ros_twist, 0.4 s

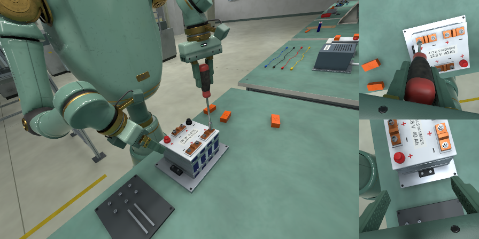R 346 -170 200, 1 50 -86, 100 -1 0, 94. L 398 48 308, 8 -1 -100, -44 -90 -3, 29. Base. Camera 680 -335 504, -61 55 -57, 73 66 -15

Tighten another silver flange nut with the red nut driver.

right_twist: {linear: {x: 0.000, y: 0.000, z: 0.000}, angular: {x: 0.00, y: 0.00, z: 0.00}}
right_gripper: {position: 0.094}
left_twist: {linear: {x: -0.004, y: -0.003, z: 0.017}, angular: {x: 0.00, y: -0.01, z: 0.20}}
left_gripper: {position: 0.020}
cmd_vel: {linear: {x: 0.000, y: 0.000}, angular: {z: 0.000}}
